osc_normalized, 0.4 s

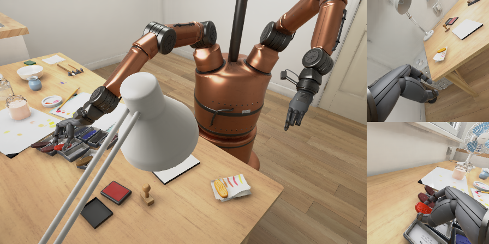R 565 -672 40, 56 -27 -78, -44 -90 0, 12, tips 13 21 104, 14 55 105, 6 37 54, -8 34 49. L 558 71 134, 4 -8 -100, -86 50 -8, 9, tips 12 -24 105, 13 -55 106, 5 -36 62, -8 -34 55. Camera 1192 -293 594, -81 3 -58, 2 100 3

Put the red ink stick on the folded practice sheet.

[0.058, 0.154, 0.278, -0.005, 0.010, 0.037, 1.00, 0.000, 0.000, 0.000, -0.001, -0.001, 0.006, 0.000, 0.006, -0.008, 0.000, 0.006, -0.004, 0.000, 0.000, 0.000, 0.000, 0.000, 0.000, 0.78, 0.000, 0.000, 0.000, 0.000, 0.000, 0.000, 0.000, 0.000, 0.000, 0.000, 0.000, 0.000]
